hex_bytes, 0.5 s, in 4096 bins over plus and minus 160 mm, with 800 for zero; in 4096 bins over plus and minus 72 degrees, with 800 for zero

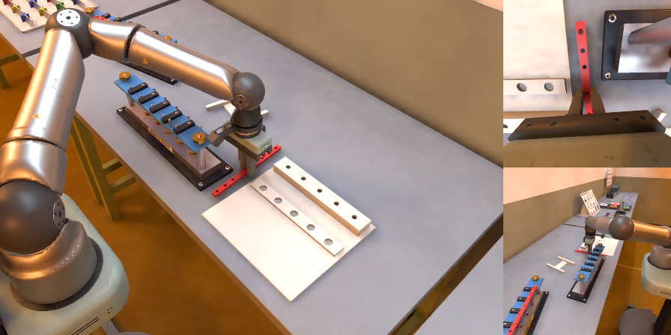R -13 763 739, 0 100 0, -71 0 70, 14. Camera 782, 0 72 70, 100 1 0

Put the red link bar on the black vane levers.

8007FB74B800800800FFF
